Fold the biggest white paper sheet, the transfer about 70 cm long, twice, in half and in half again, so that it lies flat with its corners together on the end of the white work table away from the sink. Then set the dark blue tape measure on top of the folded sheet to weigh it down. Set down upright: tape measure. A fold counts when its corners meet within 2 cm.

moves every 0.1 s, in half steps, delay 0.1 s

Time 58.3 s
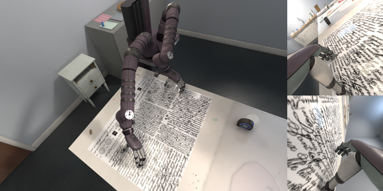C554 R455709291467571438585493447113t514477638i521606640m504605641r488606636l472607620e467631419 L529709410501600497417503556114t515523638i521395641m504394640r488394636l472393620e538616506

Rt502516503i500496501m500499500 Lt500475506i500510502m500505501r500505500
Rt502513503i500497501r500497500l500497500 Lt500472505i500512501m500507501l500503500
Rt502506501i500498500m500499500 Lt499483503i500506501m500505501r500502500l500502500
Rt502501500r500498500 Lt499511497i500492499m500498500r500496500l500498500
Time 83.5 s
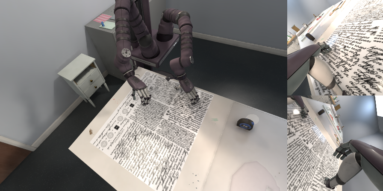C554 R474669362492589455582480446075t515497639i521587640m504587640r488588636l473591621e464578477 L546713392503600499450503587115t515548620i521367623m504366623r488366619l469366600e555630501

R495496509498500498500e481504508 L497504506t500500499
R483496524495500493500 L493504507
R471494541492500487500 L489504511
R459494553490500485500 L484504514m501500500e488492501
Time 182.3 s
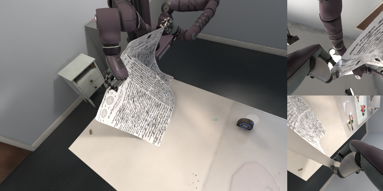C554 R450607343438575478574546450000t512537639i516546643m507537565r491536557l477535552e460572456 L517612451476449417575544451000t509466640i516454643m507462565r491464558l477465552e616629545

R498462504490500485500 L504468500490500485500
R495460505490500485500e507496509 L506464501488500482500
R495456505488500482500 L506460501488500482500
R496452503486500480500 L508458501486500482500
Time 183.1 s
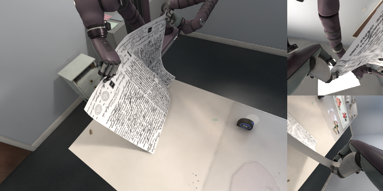C554 R450594342455583467581522446000t513536640i516546643m507537565r491536557l477535552e460570458 L519599450465444425582521446000t509466640i516454643m507462565r491464558l477465552e613613549

R498452504488500482500 L508454501486500480500
R498452504488500482500 L508454499486500482500
R498452504488500482500 L508454497488500482500
R500452504488500482500 L508456497490500483500
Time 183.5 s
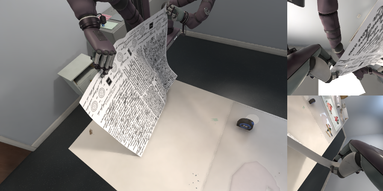C554 R450586342464585461583509444000t513536640i516546643m507537565r491536557l477535552e460570459 L520591450458443429583507445000t509466640i516455643m507462565r491464558l477465552e610604553

R502454502488500482500 L508456499490500485500
R502458502490500485500 L508460499490500485500
R502460502490500487500 L508462499490500487500
R502466502491500489500 L508466499491498489500
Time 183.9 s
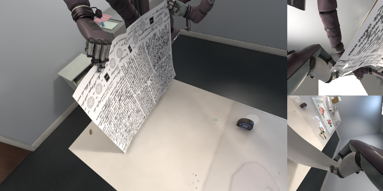C554 R451578341473585455583497444000t513535640i516546643m507537565r491536557l477535552e459571459 L522584449452443433583495445000t509466640i516455643m507462565r491464558l477465552e606597555

R500472502493500489500 L506472501493500491500
R500480504 L504482502495500493500
R500490504
hold
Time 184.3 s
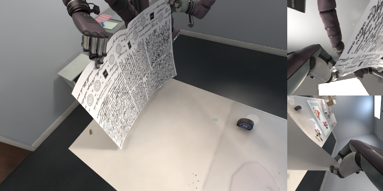C554 R451574341478585452583490444000t513535640i516546643m507537565r491536557l477535552e458571458 L523580449449443435583488445000t509466640i516455643m507462565r491464558l477465552e604593556

hold
hold
hold
hold
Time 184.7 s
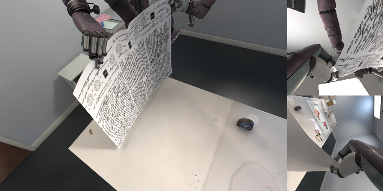C554 R451574341478585452583490444000t514535640i516546643m507537565r491536557l477535552e458571458 L523580449449443435583488445000t509466640i516455643m507462565r491464558l477465552e604593556

hold
hold
hold
hold
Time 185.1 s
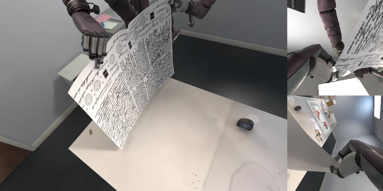C554 R451574341478585452583490444000t514535640i516546643m507537565r491536557l477535552e458571458 L523580449449443435583488445000t509466640i516455643m507462565r491464558l477465552e604593556

hold
hold
hold
hold
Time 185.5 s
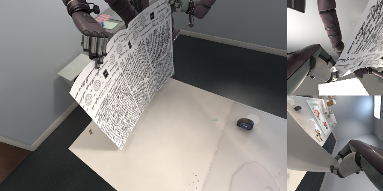C554 R451574341478585452583490444000t514535640i516546643m507537565r491536557l477535552e458571458 L523580449449443435583488445000t509466640i516455643m507462565r491464558l477465552e604593556

Rt502509497
hold
hold
hold
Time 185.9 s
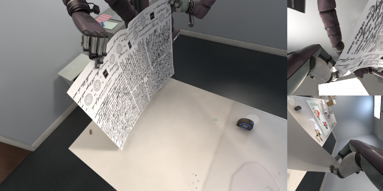C554 R451574341478585452583490444000t514535640i516546643m507537565r491536557l477535552e458571458 L523580449449443435583488445000t509466640i516455643m507462565r491464558l477465552e604593556

hold
hold
hold
hold
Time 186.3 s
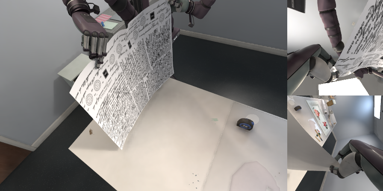C554 R451574341478585452583490444000t514535640i516546643m507537565r491536557l477535552e458571458 L523580449449443435583488445000t509466640i516455643m507462565r491464558l477465552e604593556

hold
hold
hold
hold
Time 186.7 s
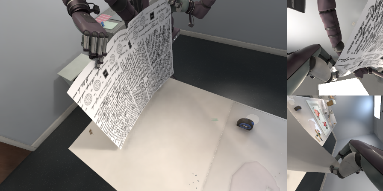C554 R451574341478585452583490444000t514535640i516546643m507537565r491536557l477535552e458571458 L523580449449443435583488445000t509466640i516455643m507462565r491464558l477465552e604593556

hold
hold
hold
hold
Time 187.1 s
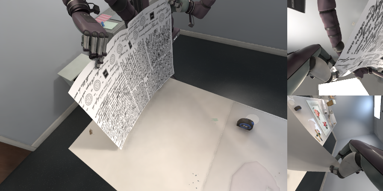C554 R451574341478585452583490444000t514535640i516546643m507537565r491536557l477535552e458571458 L523580449449443435583488445000t509466640i516455643m507462565r491464558l477465552e604593556

hold
hold
hold
hold
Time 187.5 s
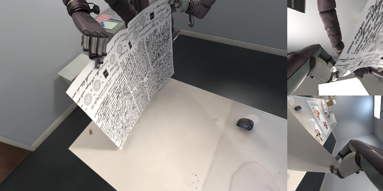C554 R451574341478585452583490444000t514535640i516546643m507537565r491536557l477535552e458571458 L523580449449443435583488445000t509466640i516455643m507462565r491464558l477465552e604593556

hold
hold
hold
hold
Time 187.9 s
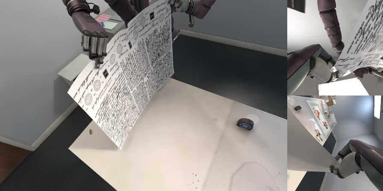C554 R451574341478585452583490444000t514535640i516546643m507537565r491536557l477535552e458571458 L523580449449443435583488445000t509466640i516455643m507462565r491464558l477465552e604593556

hold
hold
hold
hold
hold
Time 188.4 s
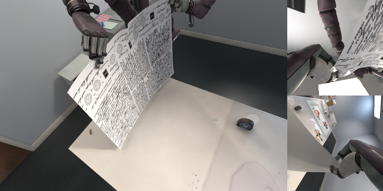C554 R451574341478585452583490444000t514535640i516546643m507537565r491536557l477535552e458571458 L523580449449443435583488445000t509466640i516455643m507462565r491464558l477465552e604593556

hold
hold
hold
hold
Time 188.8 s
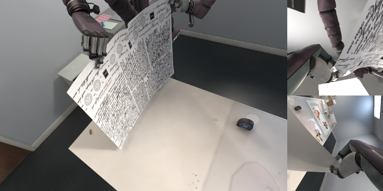C554 R451574341478585452583490444000t514535640i516546643m507537565r491536557l477535552e458571458 L523580449449443435583488445000t509466640i516455643m507462565r491464558l477465552e604593556

hold
hold
hold
hold
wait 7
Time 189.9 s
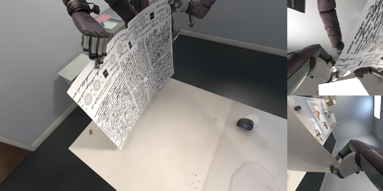C554 R451574341478585452583490444000t514535640i516546643m507537565r491536557l477535552e458571458 L523580449449443435583488445000t509466640i516455643m507462565r491464558l477465552e604593556

hold
hold
hold
hold
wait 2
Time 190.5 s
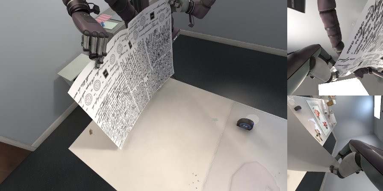C554 R451574341478585452583490444000t514535640i516546643m507537565r491536557l477535552e458571458 L523580449449443435583488445000t509466640i516455643m507462565r491464558l477465552e604593556

hold
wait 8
R504498500498500498500 L504500500498500498500
R511498495497500496500 L513500496497500496500
R517496492495500493500 L519500490497500494500
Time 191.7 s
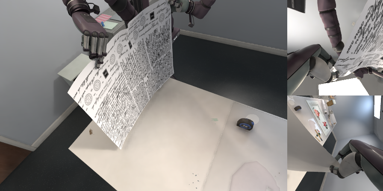C554 R452574340478585452583490444000t514535640i516546643m507537565r491536557l477535552e458571458 L523580448449443435583488445000t509466640i516455643m507462565r491464558l477465552e604593556

R519496490495500493500 L524500487495500493500
R524496489495500493500 L526498485495500493500
R526498487493500493500e508498499 L530498484495500493500
R528500485493500491500 L532498482495500491500
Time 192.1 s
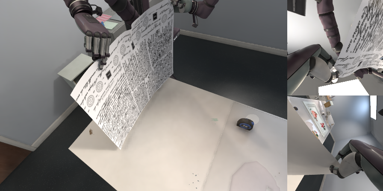C554 R455574338481584449582485445000t514535640i516546643m507537565r491536557l477535552e458572458 L527580446447444437582483446000t509466640i516455643m507462565r491464558l477465552e604593554

R528498485493500491500 L533500480493500491500
R526498485493500491500 L530500482493500491500
R524498485493500491500 L528498481493500491500
R524500487493500491500 L528498483495498491500
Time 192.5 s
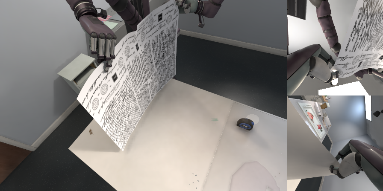C554 R460574334485583446581479445000t514535640i516546643m507537565r491536557l477535552e459571458 L532581442444444439581477446000t509466640i516455642m507462565r491464558l477465552e603594551

R524500489495500491500 L526498485495498491500
R521500491495500493500 L524500487
R517500494495500493500 L519500490497500496500
R504504500498500498500 L504504499
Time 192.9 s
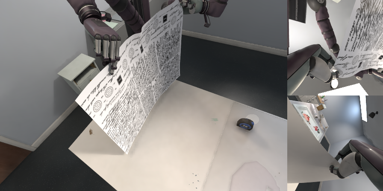C554 R466574331490582443580472446000t514535640i516546643m507537565r491536557l477535552e459571458 L538581438441445440580471447000t509466640i516455642m507462565r491464558l477465552e602595549

R491506509500500502500 L491508511500500502500
R482512516503500506500 L477514519503500504500
R477516521505500507500 L475518523505500507500
R477522523507500507500 L473522525505500509500
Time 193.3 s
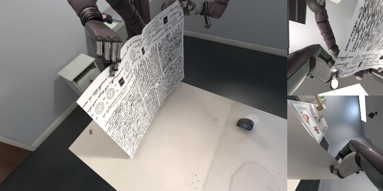C554 R465576331489582443580473446000t514535640i516546643m507537565r491536557l477535552e459571459 L537582439441445440580472447000t509466640i516455642m507462565r491464558l477465552e602595549

R475524523507500509500 L471526523505500509500
R473526523507500511500 L467528524507500511500e515518508
R471528525507500511500 L465528526507500511500
R469530524508500513500 L464532528508500513500
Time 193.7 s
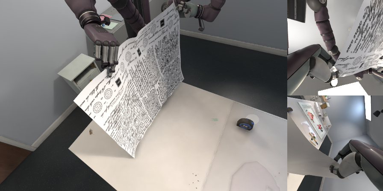C554 R459581335484583447581481445000t514535640i516546643m507537565r491536557l477535552e460569462 L531587443445444438582479446000t509466640i516455642m507462565r491464558l477465552e605598552

R471530525510500513500 L462532528508502513500
R471532523510500515500 L462534528510500513500
R469534522510500515500 L462534530510500515500
R471538525512500518500 L462536530510500515500
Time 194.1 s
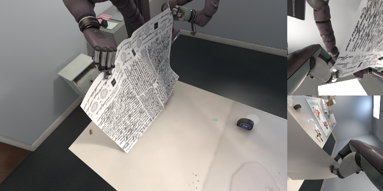C554 R455586338478585451582489444000t514536639i516546643m507537565r491536557l477535552e461568463 L526593446449443435583488445000t509466640i516455642m507462565r491464558l477465552e607600552

R473540525512500518500 L464538528510502515500
R475540523512500518500 L467538524510502515500
R477540519510500515500 L471540523510500515500
R482540518510502515500 L473540521510500515500
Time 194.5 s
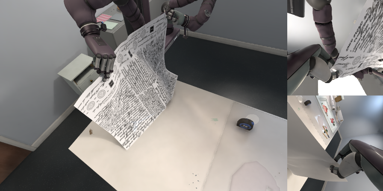C554 R449594342468585458583503444000t514536639i516546643m507537565r491536557l477535552e463567464 L519600451455443431583501445000t509466640i516455643m507462565r491464558l477465552e611607551

R486540516510502513500 L477540519510500513500
R488540513508500513500 L480540516508500513500
R488540513508500513500 L484538514508500513500
R491540511507500511500 L484538512507500511500
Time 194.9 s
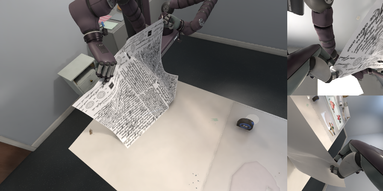C554 R446601344462584462582512444000t513536639i516546643m507537565r491536557l477535552e464566465 L516607453460444428583511445000t509466640i516455643m507462565r491464558l477465552e612613549

R493536511507500511500 L486534512507500509500
R495532509505500509500 L489532511505500509500e508542487
R495526509505500509500 L489526511505502507500
R497516508 L493518507503500504500
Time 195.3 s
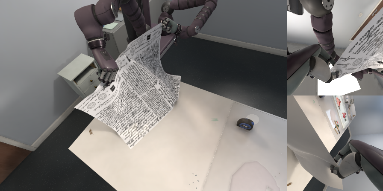C554 R444608346456583466581520445000t513536639i516546643m507537565r491536557l477535552e465566465 L513613454464444425582518446000t509466640i516455643m507462565r491464558l477465552e614620547

hold
R500500504
hold
hold
hold
